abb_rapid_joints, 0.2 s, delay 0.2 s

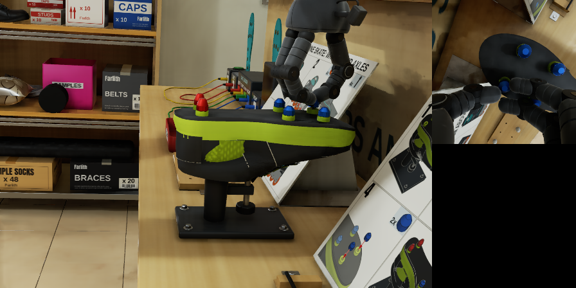R joints 144 19 -127 94 -74 49 -50, 750 -106 202, 0 0 -100, -91 -41 0, 3, tips 0 -16 160, 15 16 161, -15 3 158. Torso joints 327. Base. Camera 473 -968 359, 14 96 -26, 99 -13 7
MoveAbsJ [144.5,19.3,-126.6,93.7,-74.2,49.0,-50.1], vmax, fine, tool0;
g_MoveTo 2.9;
Set_thumb [0.0,-15.7,159.7];
Set_index [15.2,16.1,160.5];
Set_middle [-15.2,3.2,158.3];
Set_torso [326.7];
Set_base [0.0,0.0,0.0];

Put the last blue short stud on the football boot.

MoveAbsJ [144.7,18.6,-127.5,93.2,-73.7,49.5,-32.3], vmax, fine, tool0;
g_MoveTo 0.0;
Set_thumb [0.0,-11.2,157.2];
Set_index [15.2,9.4,156.9];
Set_middle [-15.2,3.9,158.3];
